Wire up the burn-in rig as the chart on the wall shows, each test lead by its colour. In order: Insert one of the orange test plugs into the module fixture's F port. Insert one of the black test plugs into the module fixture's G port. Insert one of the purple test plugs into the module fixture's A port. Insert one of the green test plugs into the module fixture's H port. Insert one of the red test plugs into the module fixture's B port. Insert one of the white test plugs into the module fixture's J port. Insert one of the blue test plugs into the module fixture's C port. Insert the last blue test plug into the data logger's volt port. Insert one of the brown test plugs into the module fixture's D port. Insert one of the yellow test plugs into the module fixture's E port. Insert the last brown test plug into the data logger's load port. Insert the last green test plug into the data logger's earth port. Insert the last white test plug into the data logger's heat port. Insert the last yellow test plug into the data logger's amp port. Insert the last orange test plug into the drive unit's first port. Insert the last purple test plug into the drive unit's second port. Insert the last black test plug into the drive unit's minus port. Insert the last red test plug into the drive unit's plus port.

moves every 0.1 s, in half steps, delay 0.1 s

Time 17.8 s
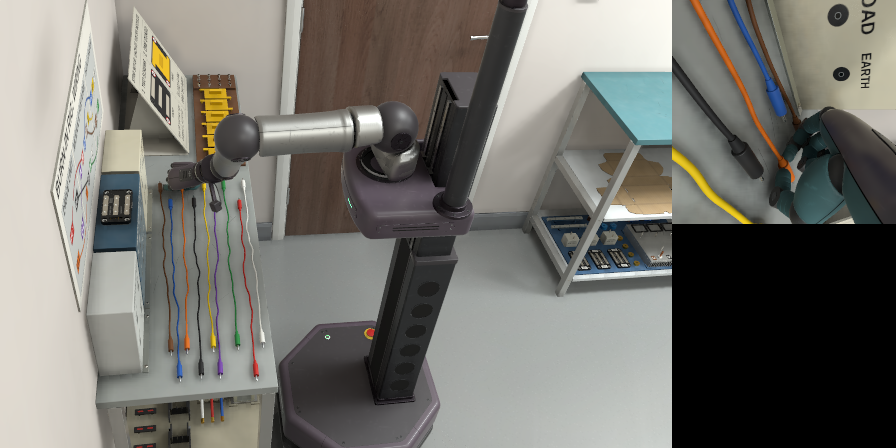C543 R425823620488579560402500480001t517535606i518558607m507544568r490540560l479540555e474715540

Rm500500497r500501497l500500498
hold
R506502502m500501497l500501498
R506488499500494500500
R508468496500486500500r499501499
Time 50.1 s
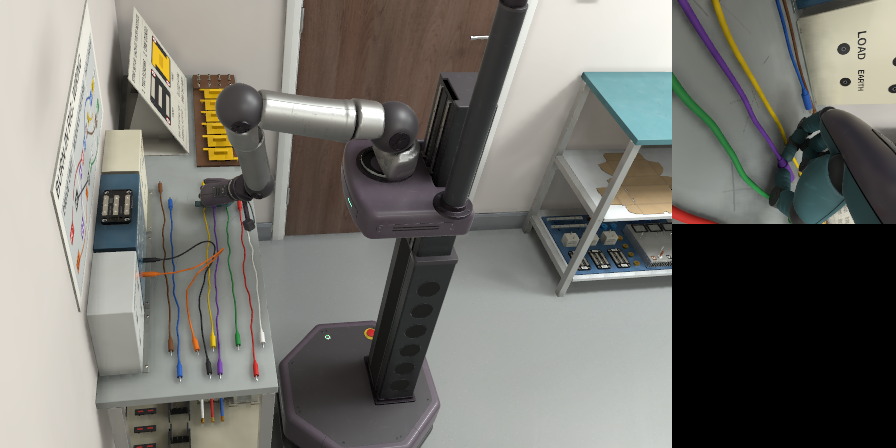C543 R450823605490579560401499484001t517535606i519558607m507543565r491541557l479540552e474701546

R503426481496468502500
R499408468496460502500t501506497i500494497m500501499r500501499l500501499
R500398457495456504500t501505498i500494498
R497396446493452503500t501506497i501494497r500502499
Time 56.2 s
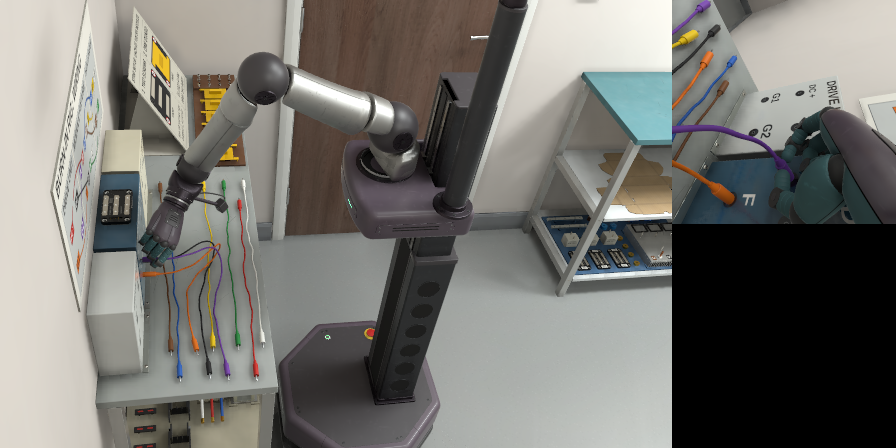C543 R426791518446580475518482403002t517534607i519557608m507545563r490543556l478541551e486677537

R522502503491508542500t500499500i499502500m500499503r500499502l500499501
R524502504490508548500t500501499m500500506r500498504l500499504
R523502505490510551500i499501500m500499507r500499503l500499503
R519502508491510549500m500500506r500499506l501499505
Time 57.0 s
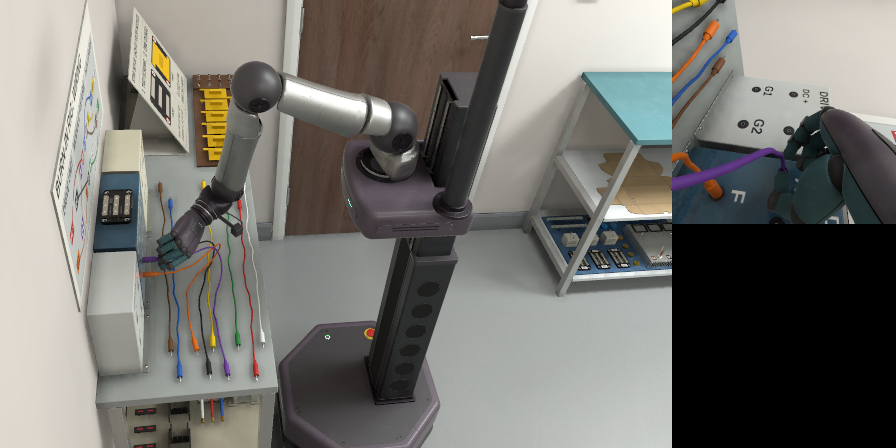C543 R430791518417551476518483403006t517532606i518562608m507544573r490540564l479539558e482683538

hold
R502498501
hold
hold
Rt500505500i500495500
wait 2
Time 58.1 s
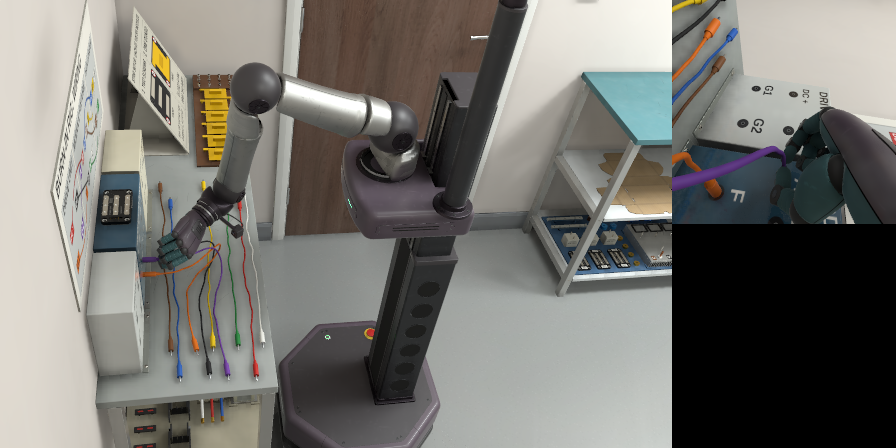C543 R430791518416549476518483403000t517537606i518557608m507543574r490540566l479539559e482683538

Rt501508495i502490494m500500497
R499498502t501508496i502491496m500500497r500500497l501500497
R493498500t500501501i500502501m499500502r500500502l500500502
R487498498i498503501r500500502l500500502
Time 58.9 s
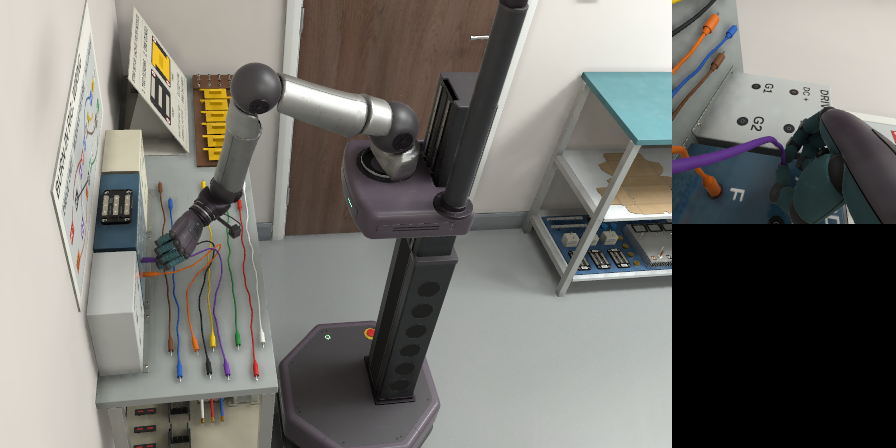C543 R429791518417550476518483403000t518538605i518557608m506543574r490540565l478539559e482683538

R472494496t499502500i500497499m500500499r500500499l501500499
R471496497t500505499i501494498m500500497r500500497l501500497
Rt500509497i502491496
Rt500513494i502487494m500500497r500500497l500500497
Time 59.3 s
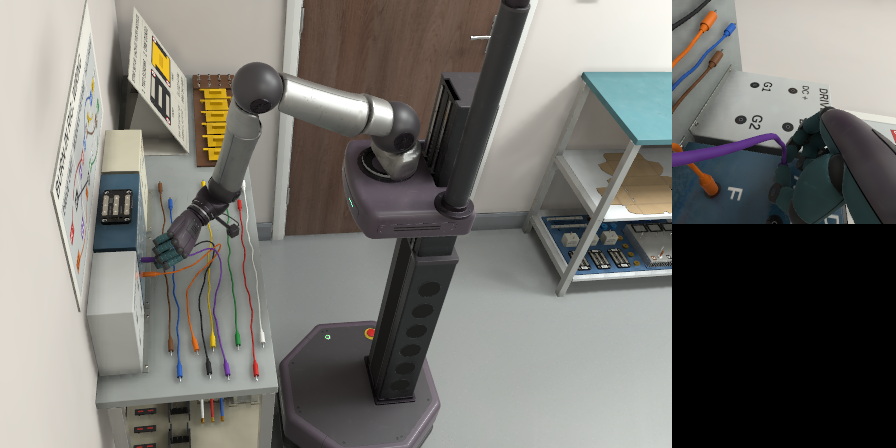C543 R428790518417550476518483403000t519538604i519557606m507543573r490540565l479539558e482683538

Ri502488494m500500497r500500497
Rm500500497l500501498
Rt499512494m500500497r500500497l501501498
hold
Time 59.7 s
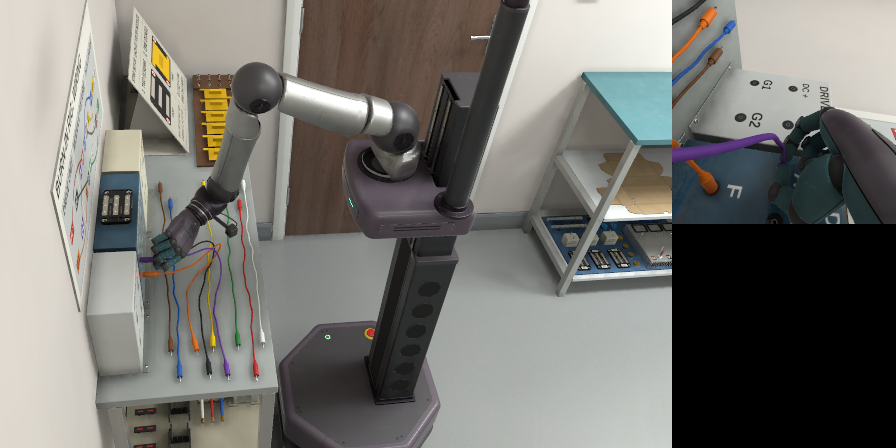C543 R427790518417550476518483403000t519538604i520557607m507543569r491540561l479540555e482683538

R485498497t500510496i501490495l500500499
R489500498t499503499i500497498m500500502r500500502l500499502
R494500498501498491500t498495502i498504501m500500506r499501505l500500503
R498502499504496476500t497491503i497508501m500500506l500499503
R500500500507494464500t498490504i498510502m500500504r500500504
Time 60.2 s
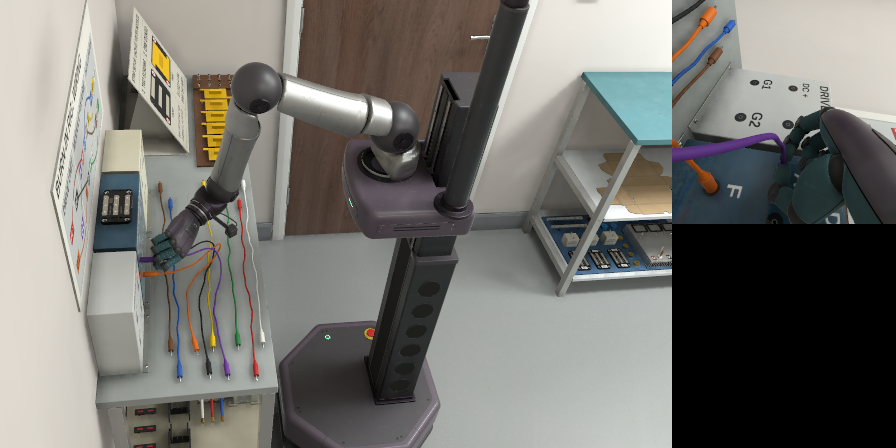C543 R426790518417550476518483403000t519537604i520557606m507543570r490540562l479540555e482683538

R502498501509492453500t498490504i498506501r500500502l500500502
R507490504506496454500t498492503r500500502l500500502e521464497
R521474509501502462500t499499500i499499500r500500501
R536460507494512470500t500502499i500499500l500500501
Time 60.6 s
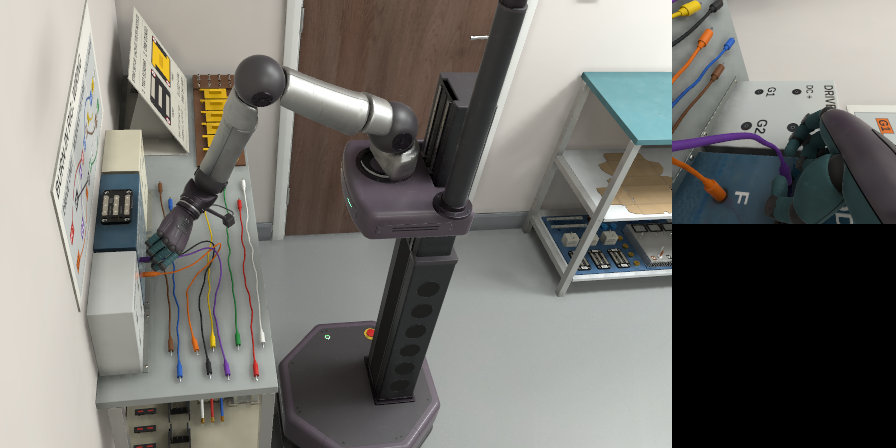C543 R427791517430567475518482403013t517526607i517566608m507543574r490541565l478539558e484678538

R548454503488522471500
R555460493485530468500
R560472482483534467500t500501500l501500501
R562484474483534465500
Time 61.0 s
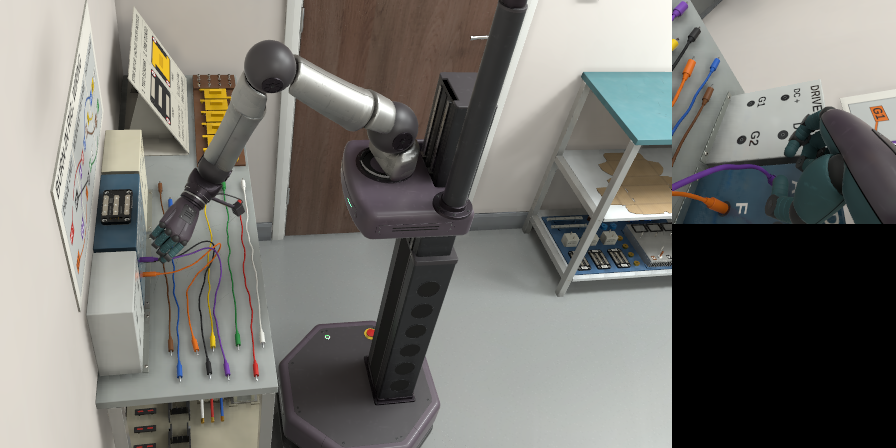C543 R433785518441577477505475403011t517528606i517565608m507543574r490540566l478539559e489670539

R564490468483534465500
R565494466483534465500
R569496464481534466500
R572496463481534466500
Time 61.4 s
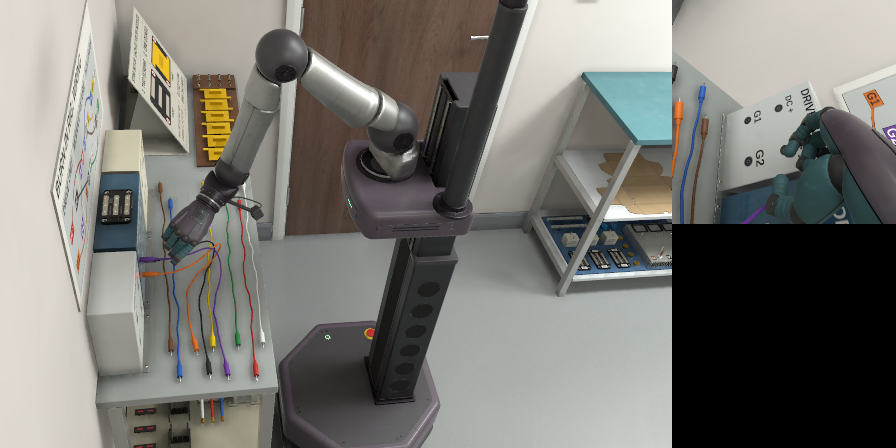C543 R443784513452585480482468407011t517529607i517565608m507543574r490540566l479539560e494664539

R572498463483534465500
R572498463483534465500
R571502465483534465500
R568504466481534466500
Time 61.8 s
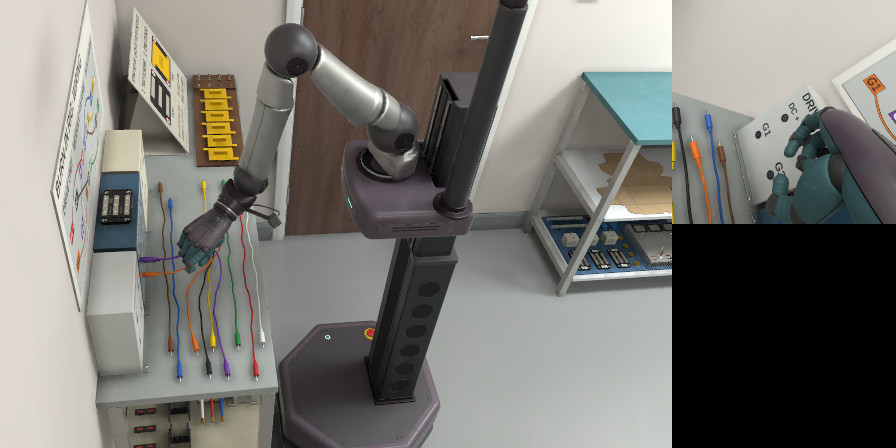C543 R455784507465591479459465416011t517529607i517565608m507543574r490540566l479539560e498660537

R564510468481534466500
R561518468481534466500
R557526471483534465500
R553534475483534465500
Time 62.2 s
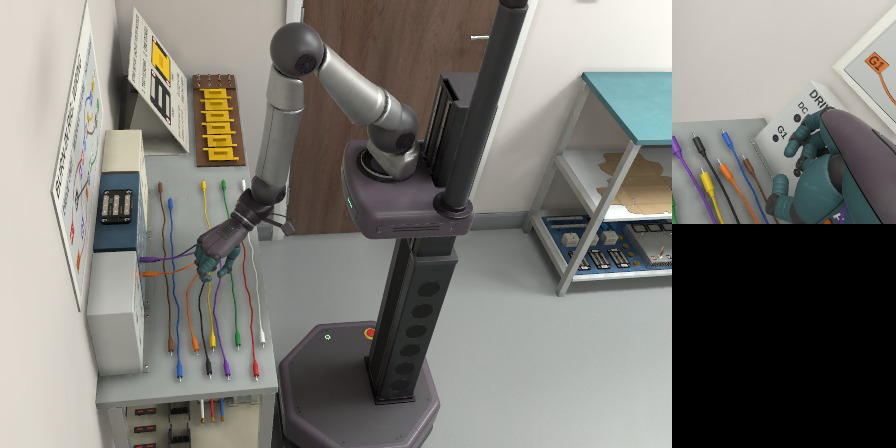C543 R465785501478594475438466429011t517529607i517565608m507543574r490540566l479539560e500659535

R549542477483534465500
R544550481481534466500e474542474
R540558483481534466500
R536566485481534466500
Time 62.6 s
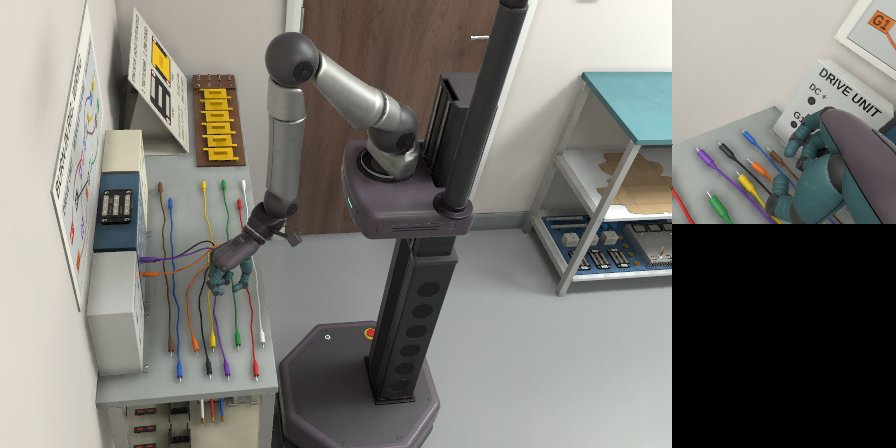C543 R472790497489595469422473444011t517529607i517565608m507543574r490540566l479539560e498663532

R532572488481534466500
R529580488483534465500
R528588490483534465500
R525588490485532468500
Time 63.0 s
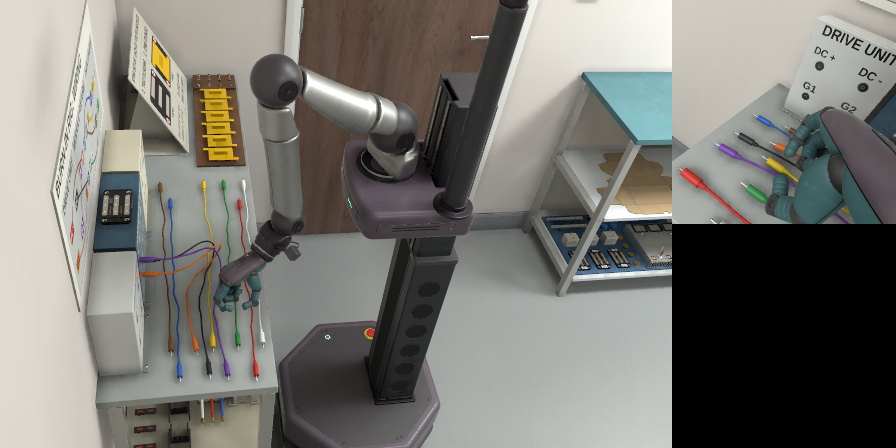C543 R478801494500592461409484461011t517529607i517565608m507543574r490540566l479539560e491674529

R518586495486526474500
R514566497490518482500
R507542500
hold
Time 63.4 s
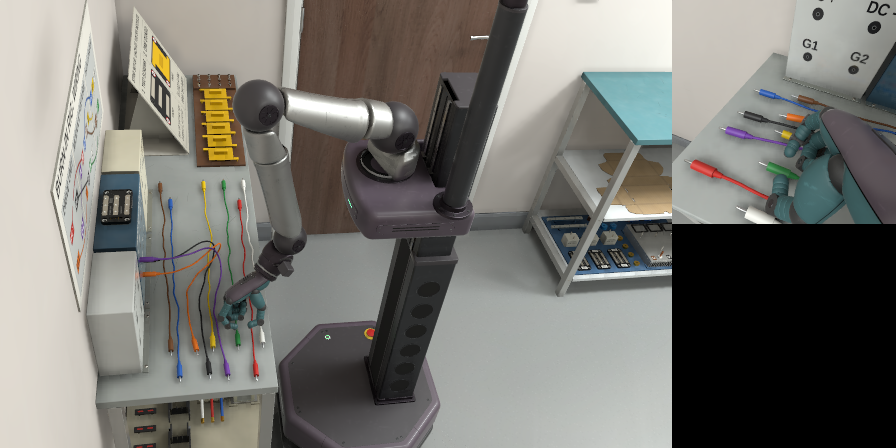C543 R482816492509587452402498479011t517529607i517565608m507543574r490540566l479539560e484688529

R503506502498502499500
hold
hold
hold
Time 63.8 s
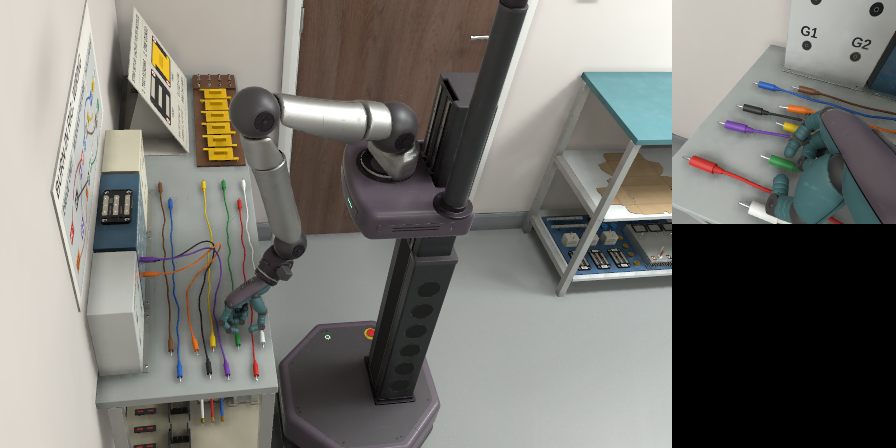C543 R483818492510587451402500481011t517529607i517565608m507543574r490540566l479539560e482691529

R490514501t500502499i500498499
R479528498t501507497i501493497m500500498r500500498l500500498
R478538497t500503499i500497499m499500500r500500499l500500499
R484538499t501507497i501493497m500500498r500500498l500500498
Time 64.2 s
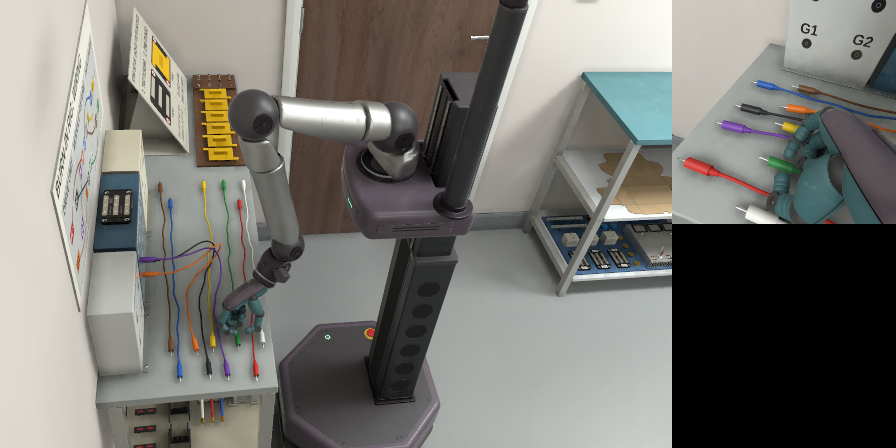C543 R481821491509586451402500481004t518533605i518561606m507543573r490540565l479539559e482693529

R493526500t500499501i500499501m500500501r500500501l500500501
Rt501504499i501495499m500500499r500500499l500500499
R501506503t499496503i499504503m500500502r500500502l500500501
Rr500500501l500500501
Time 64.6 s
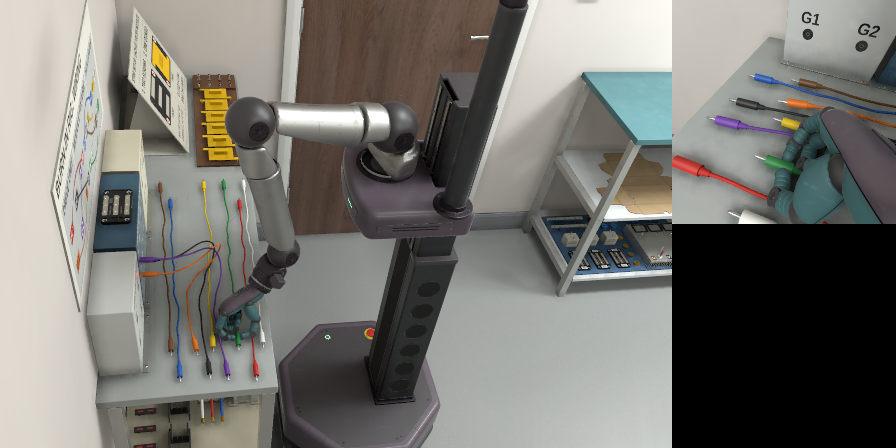C543 R479825491510586451402500481002t518534605i519558606m506543572r490540565l479539559e480697529

Rt499495502i499506502
Rt498496502i499505502m500501501
Rt498496502i499505502
Rt498496502
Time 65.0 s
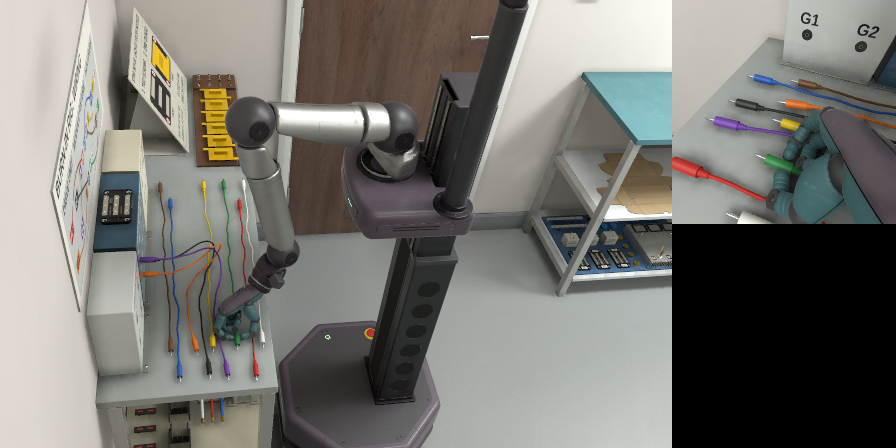C543 R479825491509586451402500481005t519533606i518562607m506544574r490540566l478539559e480697530

Rt499502501i500497501
Rt499503501
Ri500496501
Rt499504500i500495500
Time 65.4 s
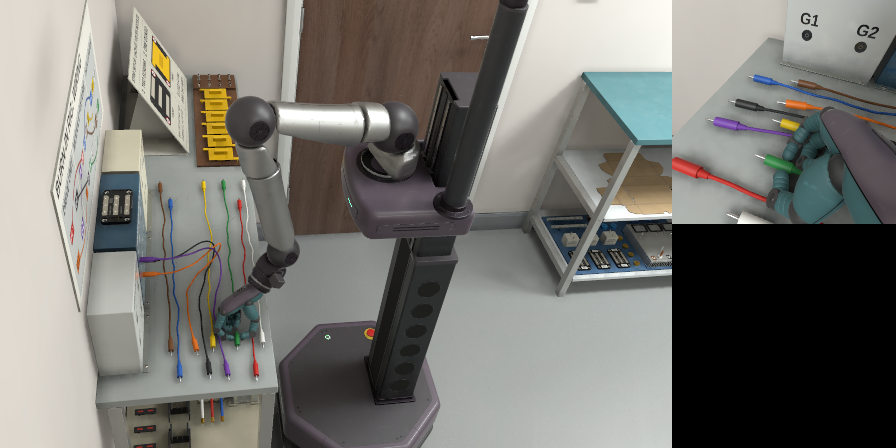C543 R479825491509586451402500481004t519533607i518560608m506544574r490540566l478539559e480697530

Ri501495500
Rt499499500i500499500
Rt499503498i500497498m500500499r500500499
Rt499507497i501494497m500500497r500500497l501500497
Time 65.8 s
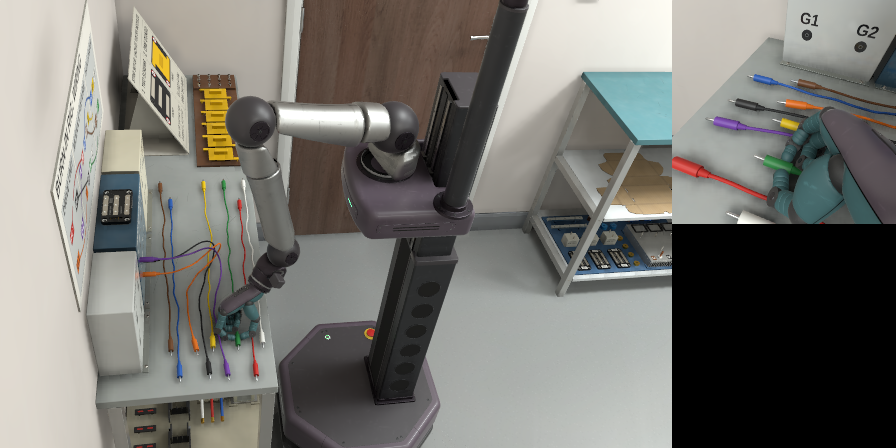C543 R479825491509586451402500481002t519534606i519557607m506544574r490540566l478539559e480697530

Rt500510496i502492496
Rm500500497r500500497
Rt500509496i501492496m500500497r500500497l501500498
Rm500500497l500500498
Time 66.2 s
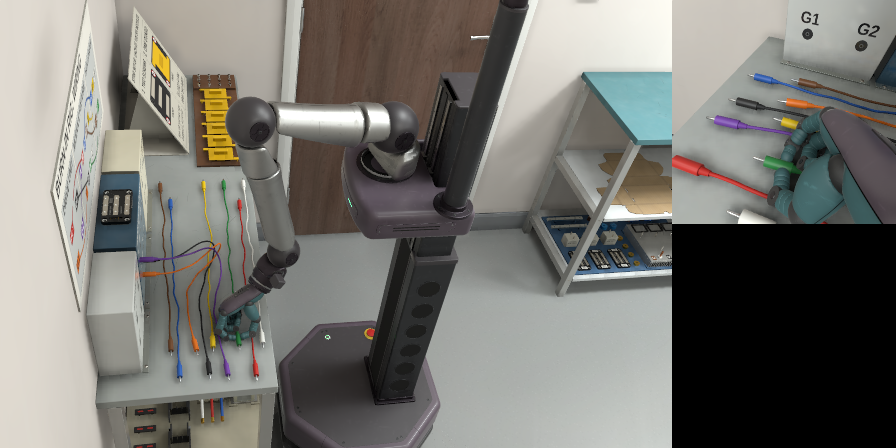C543 R479825491510586451402500481000t519535605i520556607m506544571r490540562l479539556e480697529

Rm500500497r500500497l500500498
Rm500500497l500500498
Rm500500497r500501497l500501498
hold
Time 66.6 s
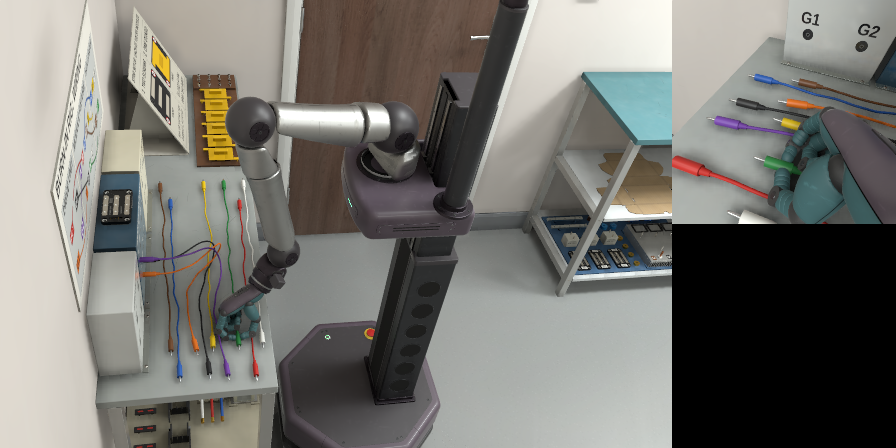C543 R479825491509586451402500481000t519535605i519556607m507544567r491540559l479539554e480697529

Rm500500497l500501498
R501494503500504500500r499501498
R499476504499510497500
R496450509498520496500
R493422517496530495500t500506498i501494498m500501499r500502499l500501499
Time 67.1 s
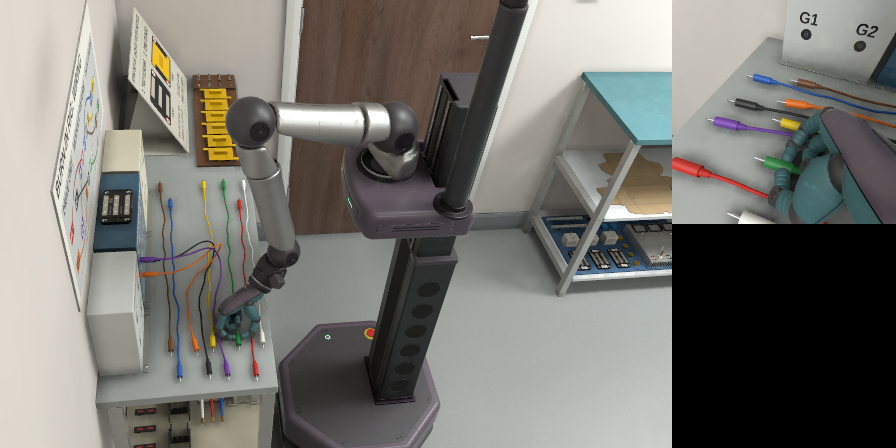C543 R479825491509587451402500482000t518535606i519556607m507544563r490541557l478541552e481696529

R488400526497538493500t500504499i501497499e535398516
R481386533497546493500m500501500r500501500l500501500
R475380538496550492500
R472380546496552492500t500505497i500495497
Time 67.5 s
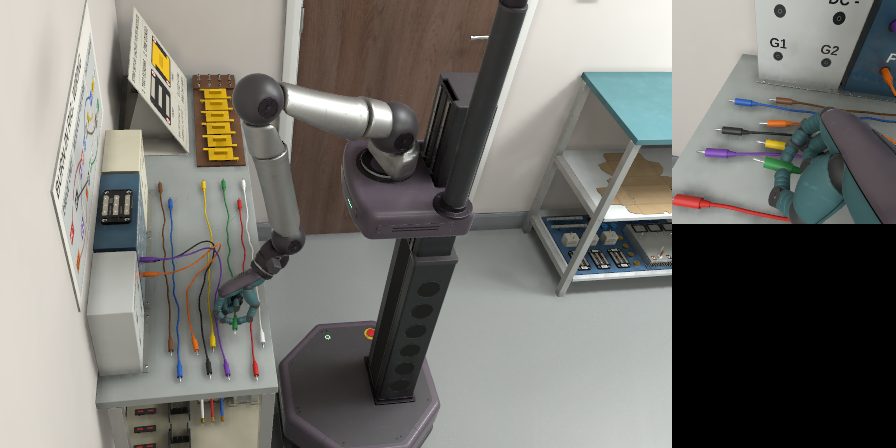C543 R477811494502585448400503501001t518535606i519557608m507545562r490543556l478542551e485682532

R468386553496552492500t501506497i501494497
R465398561497552491500t501507497i501493497
R461414570497552491500t501508496i501493496
R457428577497552491500t501509496i501492496
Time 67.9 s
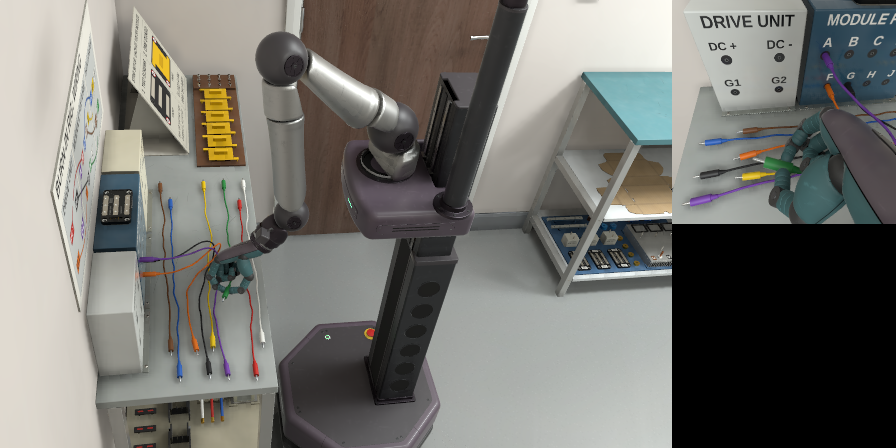C543 R471793501491584447405508529001t518535606i519556608m507545563r490543556l478542551e495663538

R452446588496552492500t501508496i502493496
R447462599496552492500t501507497i501494497
R443480606496552492500t500504498i500497498
R440496609496552492500
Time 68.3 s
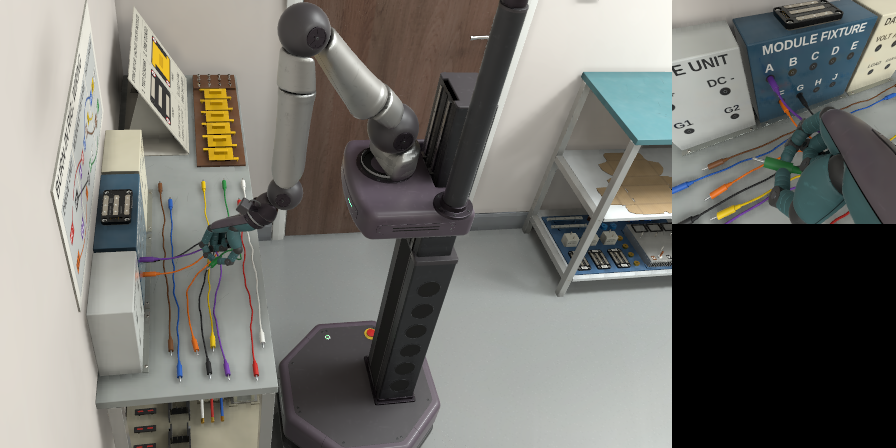C543 R463783514480584449417513554001t518535606i519556608m507545563r490543556l478542551e503652545

R438512605496552492500i501496498
R437526600497554491500
R436542590497554491500
R434558579497554491500
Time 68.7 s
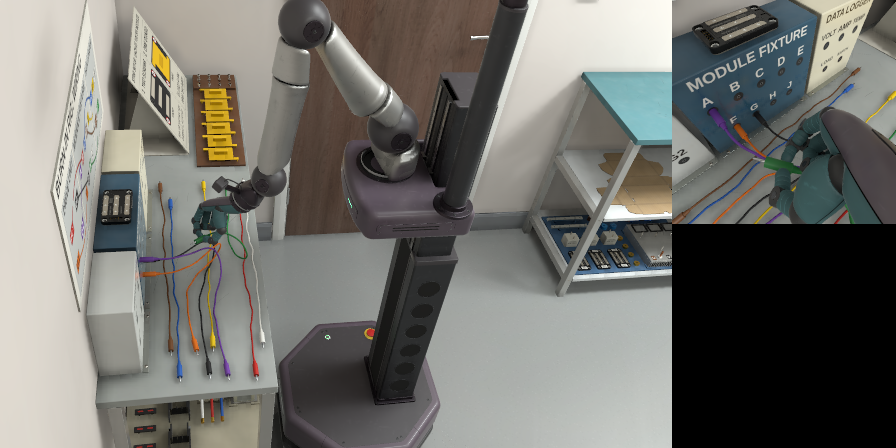C543 R454783529472584453433518572001t517535606i519557608m507545563r490543556l478542551e502652549

R432572568496552492500
R431586555496552492500
R429592547496550492500t501505497i501494497
R426592535496548492500t501506497
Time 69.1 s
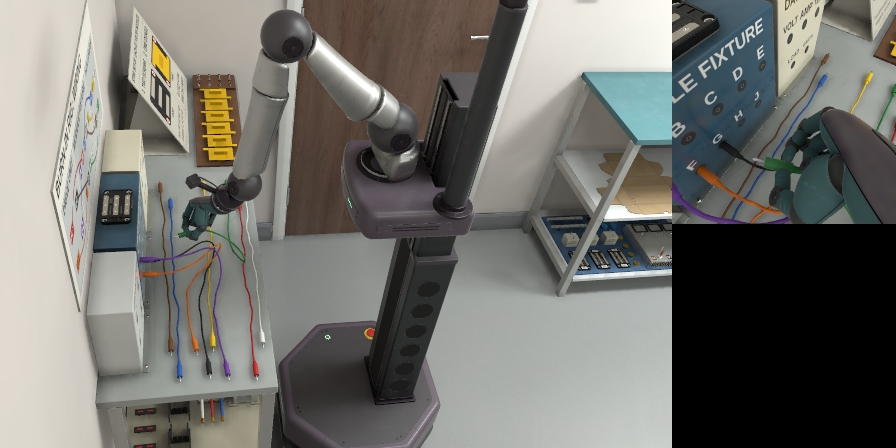C543 R443792541463584461458522588001t517535606i519557608m507545563r490543556l478542551e494661548

R431582524497540493500t501507497i501493497
R438566514499532494500t501508496i501492496
R455546506499522497500t501509495
R472524503t501508496
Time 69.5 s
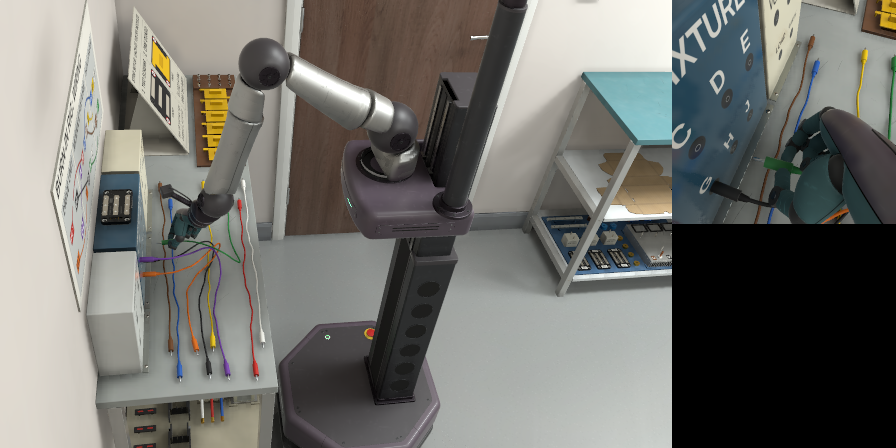C543 R430808547458585470483526595001t518535606i519556608m507545563r490543556l478542551e485674544

R489510502t501505498i501496498
Rt501504498
hold
Rt500504498
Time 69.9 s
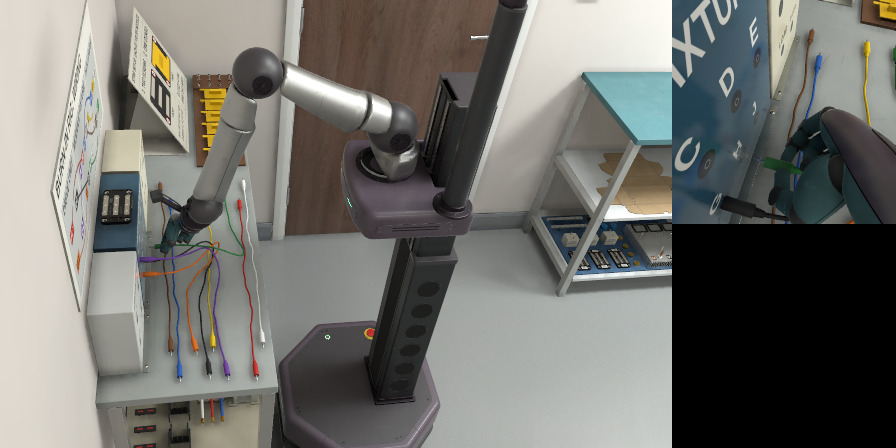C543 R426811547457586472489526596001t518535606i519556608m507545563r490543556l478542551e482678544

hold
R497498501
R493496500500498500500
R488496500500496500500
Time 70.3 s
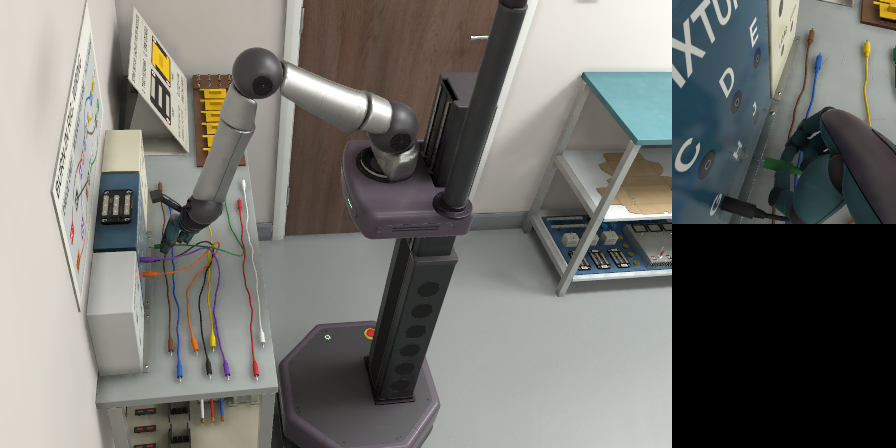C543 R426811547457586472489526596001t518535606i519556608m507545563r490543556l478542551e482678544

R488498500
R488498500
R491498499
R491498499
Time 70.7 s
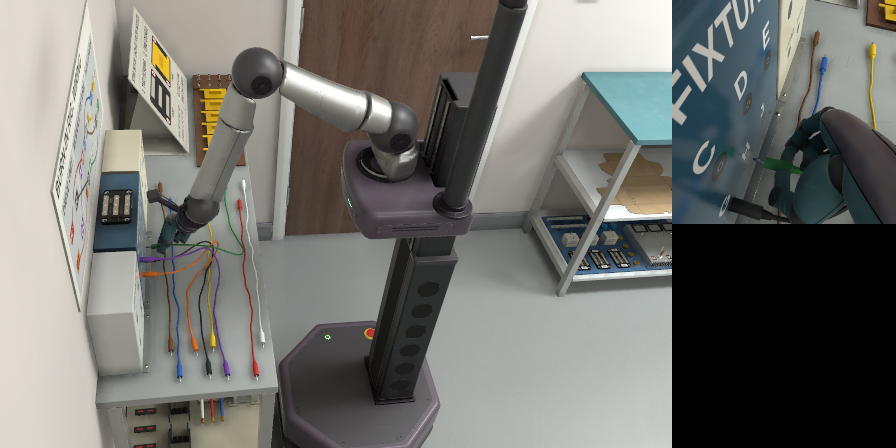C543 R424811547457586471487526596001t518535606i519556608m507545563r490543556l478542551e482679545

R493498500499500502500
hold
hold
hold
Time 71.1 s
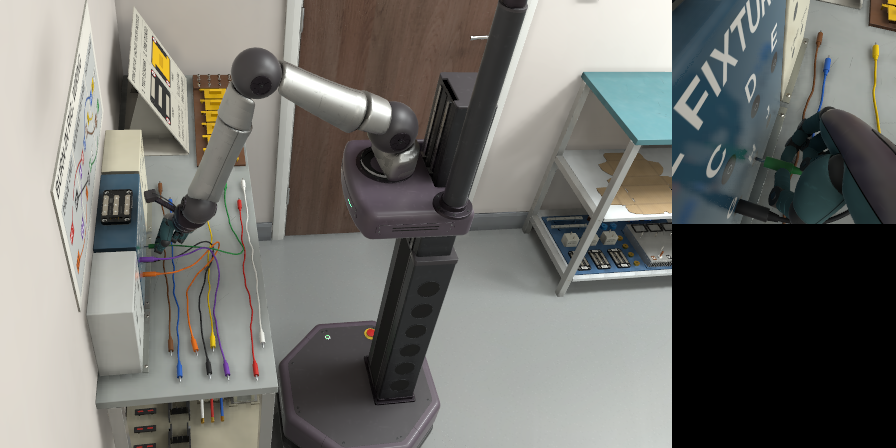C543 R423811546457585471487526596001t518535606i519556608m507545563r490543556l478542551e482679545

R497500501t501505498m500499501r500500501
Rt501508497i501493496l501499501
R496500499t501511495i501490494l501500500
R494500498t501512494i502489493r500500499
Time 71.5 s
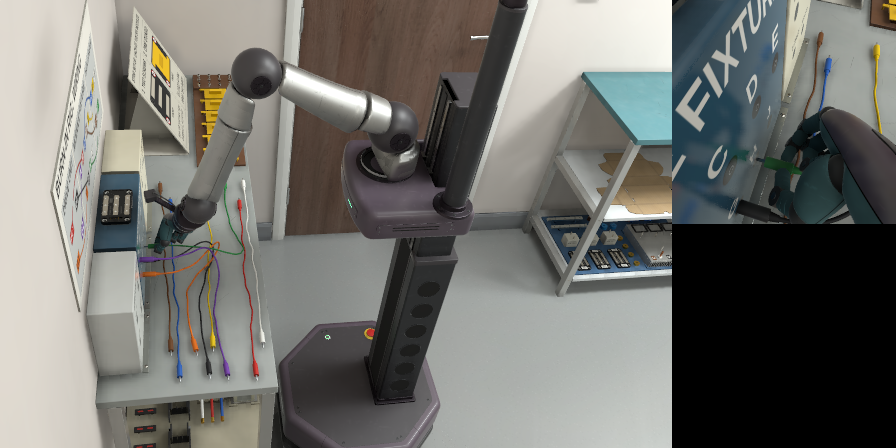C543 R423811546457585471487526596001t518535606i519556608m507545563r490543557l478542551e482679545

R491500499t502514493i503487492m500501499
R491498499t503516491i504485490
R489498498t503518490i504483489
R489498498t503519488i504482487
